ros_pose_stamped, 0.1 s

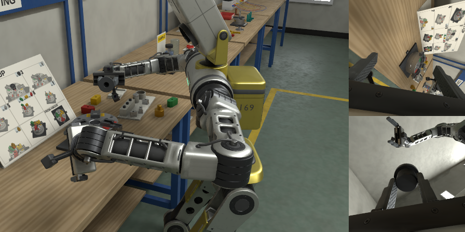R 382 -65 257, -4 98 18, -100 -5 0, 39. L 430 315 199, 41 -71 -58, 19 -55 81, 110. Base. Camera 210 1190 725, -4 -90 -43, -100 4 2
right_pose: {position: {x: 0.3825, y: -0.0655, z: 0.2567}, orientation: {x: -0.462, y: 0.443, z: 0.556, w: 0.530}}
right_gripper: {position: 0.0387}
left_pose: {position: {x: 0.4300, y: 0.3147, z: 0.1993}, orientation: {x: 0.870, y: 0.179, z: 0.143, w: 0.437}}
left_gripper: {position: 0.1100}
base: {forward: 0.0000, left: 0.0000, turn_left: 0.000}

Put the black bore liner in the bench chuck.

right_pose: {position: {x: 0.3825, y: -0.0655, z: 0.2566}, orientation: {x: -0.462, y: 0.442, z: 0.556, w: 0.531}}
right_gripper: {position: 0.0286}
left_pose: {position: {x: 0.4366, y: 0.2679, z: 0.2067}, orientation: {x: 0.834, y: 0.167, z: 0.136, w: 0.508}}
base: {forward: -0.0002, left: 0.0000, turn_left: 0.000}
